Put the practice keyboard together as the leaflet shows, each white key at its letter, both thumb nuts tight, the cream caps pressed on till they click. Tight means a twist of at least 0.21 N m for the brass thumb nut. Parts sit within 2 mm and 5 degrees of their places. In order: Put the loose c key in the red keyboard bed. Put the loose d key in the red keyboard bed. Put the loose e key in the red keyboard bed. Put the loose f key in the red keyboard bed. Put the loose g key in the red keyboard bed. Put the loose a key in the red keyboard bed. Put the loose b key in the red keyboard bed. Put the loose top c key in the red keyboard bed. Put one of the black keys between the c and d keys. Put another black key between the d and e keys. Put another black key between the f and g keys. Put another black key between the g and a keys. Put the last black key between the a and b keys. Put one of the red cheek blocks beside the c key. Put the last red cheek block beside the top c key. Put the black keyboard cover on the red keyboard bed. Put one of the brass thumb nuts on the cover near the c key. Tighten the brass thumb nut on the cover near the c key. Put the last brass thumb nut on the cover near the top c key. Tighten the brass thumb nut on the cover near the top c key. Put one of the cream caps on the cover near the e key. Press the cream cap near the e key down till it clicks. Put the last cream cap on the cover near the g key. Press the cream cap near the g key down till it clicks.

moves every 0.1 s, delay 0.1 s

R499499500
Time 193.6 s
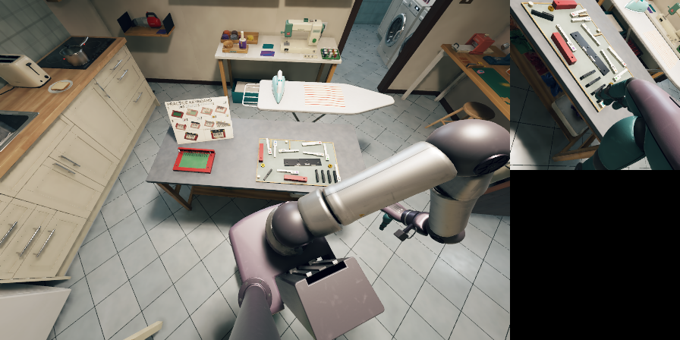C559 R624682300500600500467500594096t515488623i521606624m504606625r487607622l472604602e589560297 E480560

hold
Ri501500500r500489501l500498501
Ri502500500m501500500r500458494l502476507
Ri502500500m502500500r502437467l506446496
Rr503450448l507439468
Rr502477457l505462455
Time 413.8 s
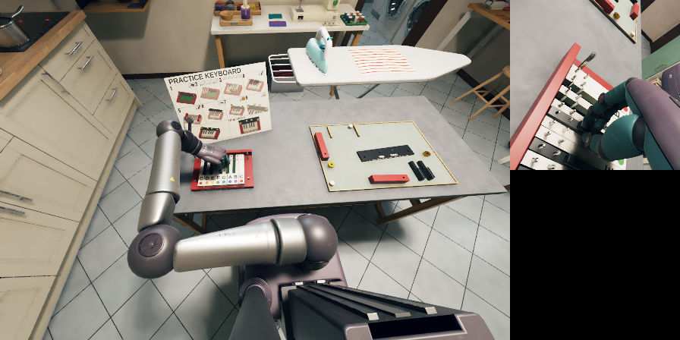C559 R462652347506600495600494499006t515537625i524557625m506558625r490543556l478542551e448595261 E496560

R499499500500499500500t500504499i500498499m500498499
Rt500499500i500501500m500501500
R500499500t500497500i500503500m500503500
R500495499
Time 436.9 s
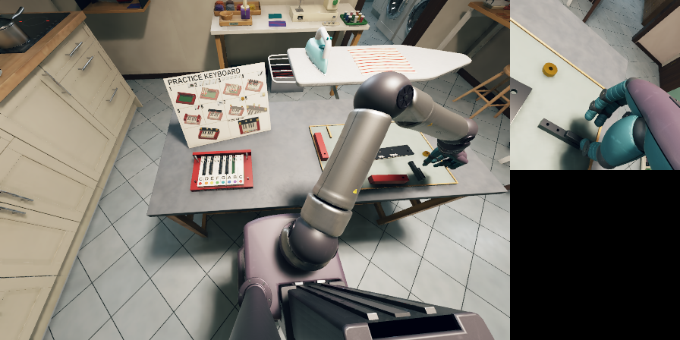C560 R674643340503600499600497503023t515528625i524566626m506566625r490540566l479539560e564559328 E496560

R499509497501499499500
R500519495
R500526494502499499500e509506501
R500526495e509508502
R499525497e508509503
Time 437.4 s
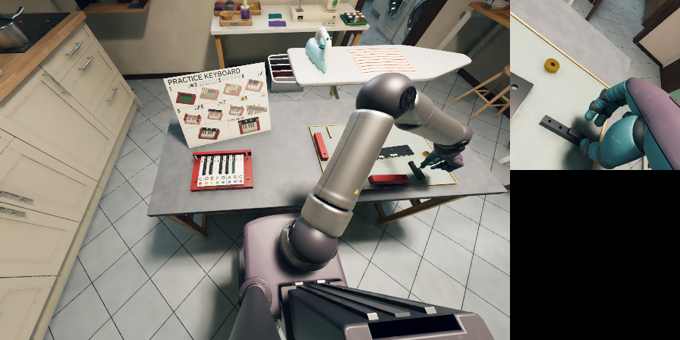C560 R674648340504600500600496504023t515528625i524566626m506566625r490540566l479539560e566559328 E496560

R499522498t500506500i500494500m500495500e508508502
R499516499e506506502
R499509499t500506500i500494500m500495500e504504501
Rt500505500i500494500m500495500e501501500
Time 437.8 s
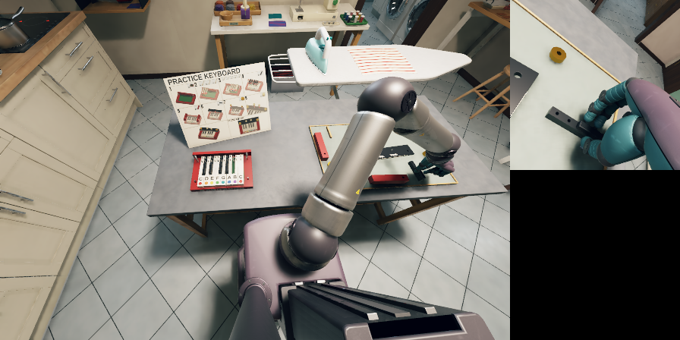C560 R674657339504600501600496505014t515533625i524561626m506562625r490540566l479539560e568562329 E496560

Rt500505500i500494500m500495500
Rt500505500i500493500m500495500
Rt500504499i499497499m500499499
Rt501509497i498496498m500497498r500500499l500501498
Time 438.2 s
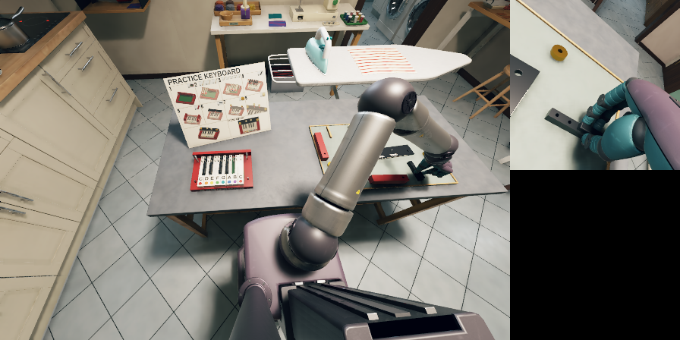C560 R674657339504600501600495505007t515535625i525557627m506558626r490540566l479539560e568562329 E496560

Rt502514495i498494497m500495497r500500497l500500497
Rt502514495
R500497499t502514495i499492497m499493497r500500497l501500497
R500487499r500500497
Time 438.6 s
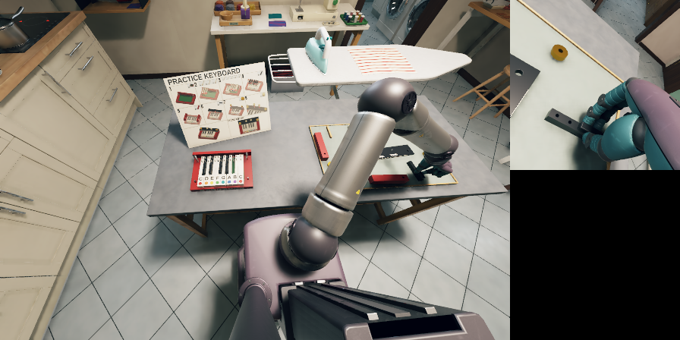C560 R674657339504600501600496505006t515537624i524557626m507558625r490540563l479539557e568562329 E496560

R500475499i498492497l501501498
R500465499m500493497r500500497l500500498
R499464499
R499473499r500501497l500500498
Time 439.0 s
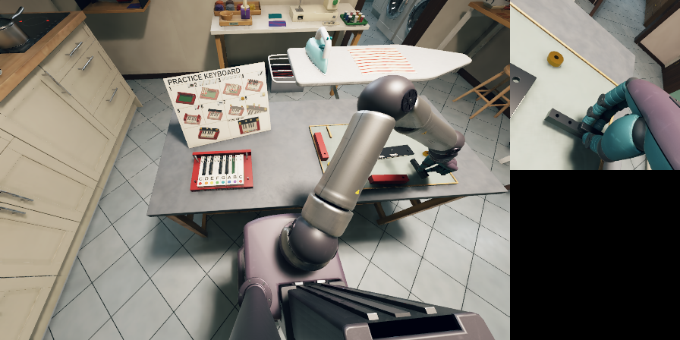C560 R675649339505600501600495504006t515536624i524556626m506558625r490540560l479540554e566559328 E496560

hold
hold
R500498499r499501498l500501499
hold
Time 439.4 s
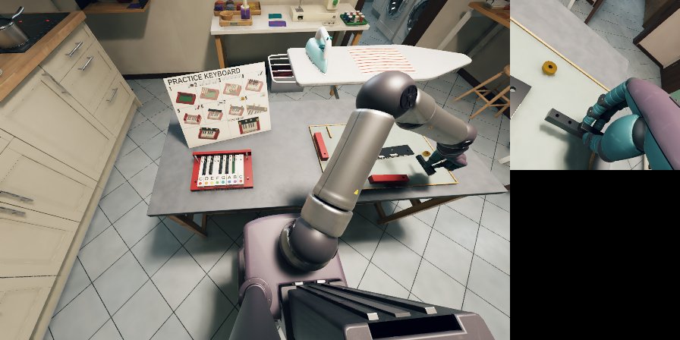C560 R674645339504600501600496505006t515536624i524556626m506558625r491541558l479540553e564558327 E496560

hold
R486497499r500502499l500501499
R470494500
R447491501
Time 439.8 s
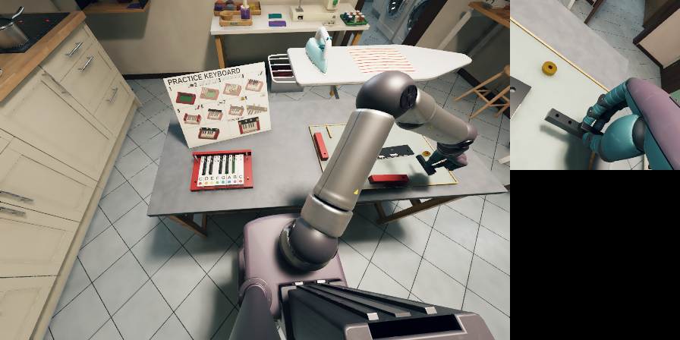C560 R673644339504600501600496504006t515536624i524556626m506558625r490542556l478541551e561556327 E496560

R431489501499501500500
R420488502
R415487501
R414488501
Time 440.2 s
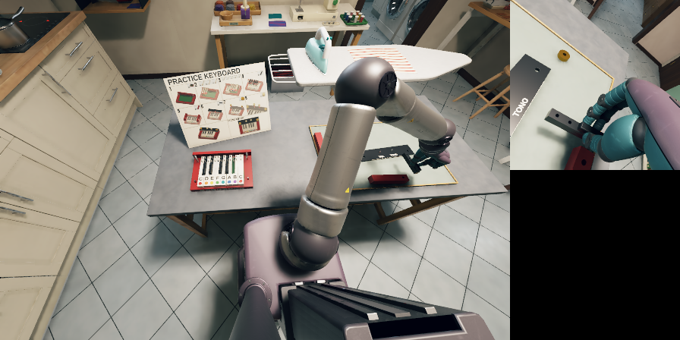C560 R651641340505600500600495504006t515536624i524556626m506558625r490543556l478541551e540549326 E496560

R414489501e416493487
R414491501499501501500e414501484
R414492501e412507480
R414493501e413513474
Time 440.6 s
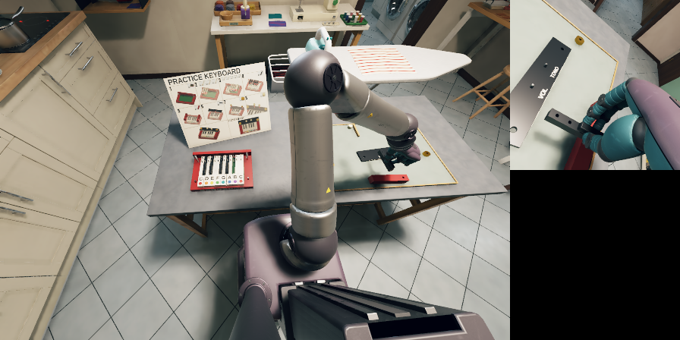C560 R627638342505600500600495504006t515536624i524556626m506558625r490543556l478541551e520547323 E496560

R414493501
R415494502
R414496502499501501500
R415497502
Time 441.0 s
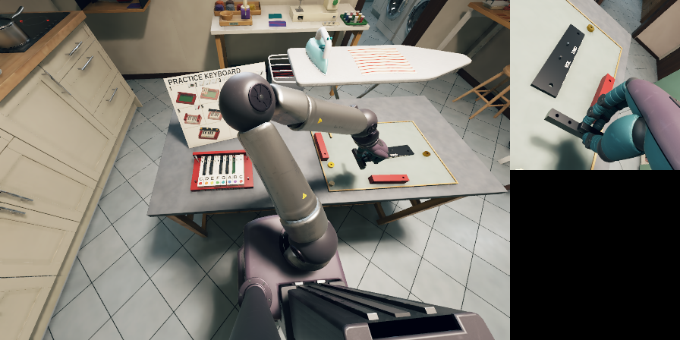C560 R598636343505600500600495503006t515536624i524556626m506558625r490543556l478541551e491552313 E496560

R414498502
R415498502
R415499501
R415499502499501501500
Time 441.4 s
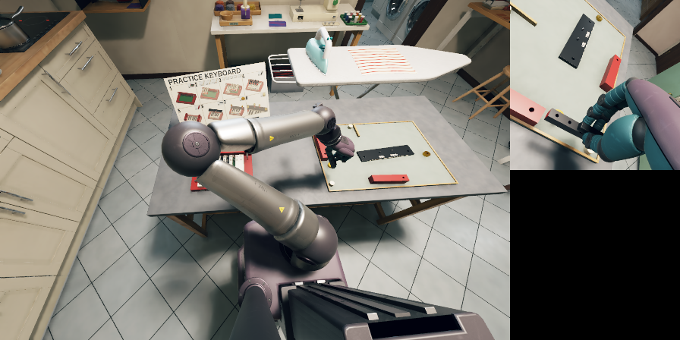C560 R567635344504600499600496502006t515536624i524556626m506558625r490543556l478541551e463567291 E496560

R415499502e466540440
R414498502
R414498502
R414498502
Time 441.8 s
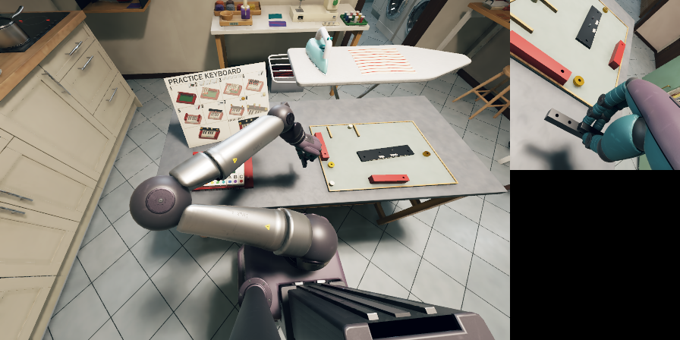C560 R543635345504600499600496501006t515536624i524556626m506558625r490543556l478541551e455576276 E496560

R414499502499501501500
R414500502
R413500502e495520477
R413499503
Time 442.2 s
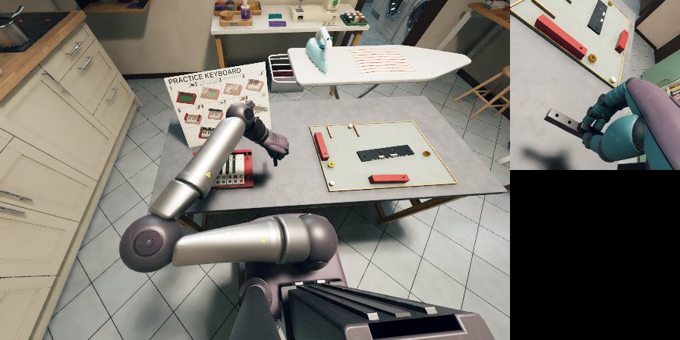C559 R514634347504600499600496501006t515536624i524556626m506558625r490543556l478541551e451584262 E496560

R415500503499500501500
R423505502
R435512501
R457521500e496515502
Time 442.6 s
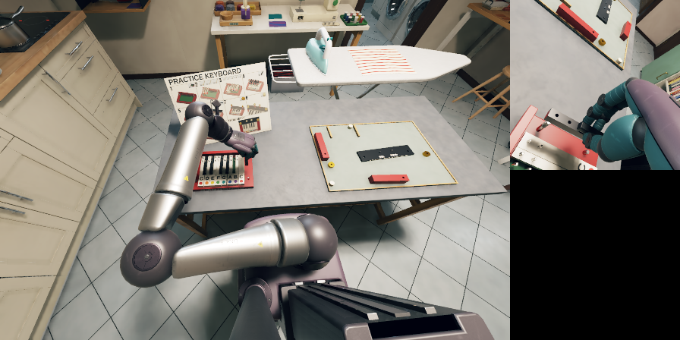C559 R484635348504600498600496500006t515536624i524556626m506558625r490543556l478541551e450590258 E496560

R477526500e496516501
R491521500e497512501
Re498508501
hold
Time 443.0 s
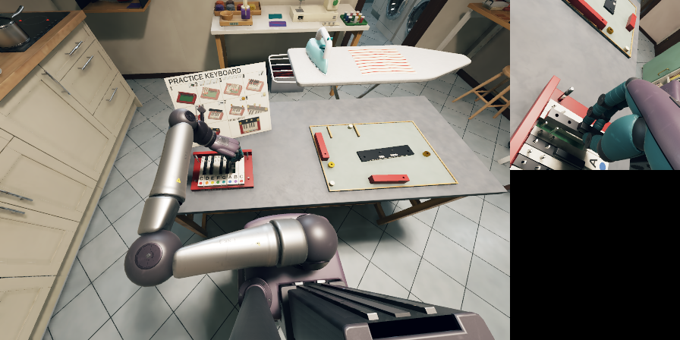C559 R476642348504600498600496500006t515536624i524556626m506558625r490543556l478541551e449594258 E496560

R501501499
hold
hold
R502503500500501500500
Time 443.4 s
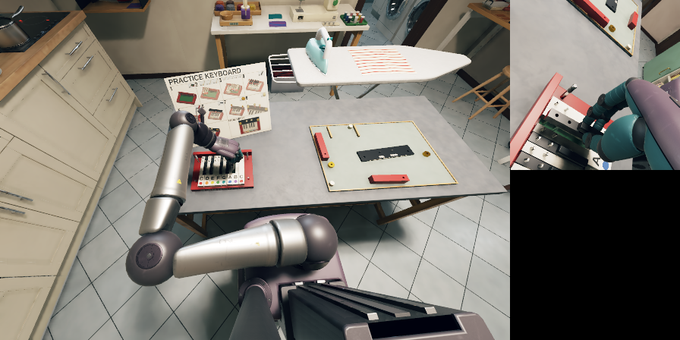C559 R476643348503600498600497500006t515536624i524556626m506558625r490543556l478541551e449595258 E496560

R502507500500501499500
R503510500501501499500
R502509499501501499500
R502507499
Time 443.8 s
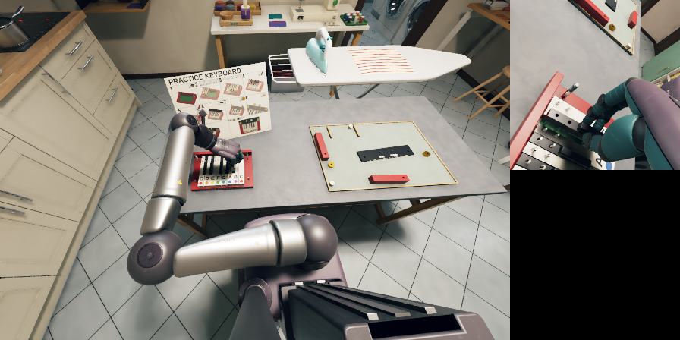C559 R476645348504600498600496500006t515536624i524556626m506558625r490543556l478541551e448596258 E496560

R501505499
R501504500
R501503500
R501502500
